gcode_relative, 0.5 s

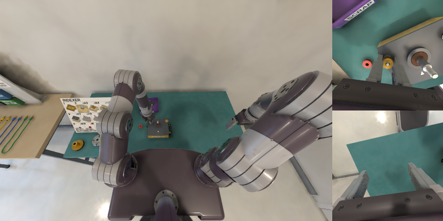R 267 -392 305, 0 0 -100, 0 100 0, 94. L 419 131 82, 0 0 -100, -56 -83 0, 25. Base. Head 0 57. Camera 12 -1 866, 54 0 -84, 0 -100 0

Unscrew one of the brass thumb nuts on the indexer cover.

T2 G91 G1 X-0.3 Y-0.1 Z-0.6 A0.1 B-0.4 C-1.7 S39.8
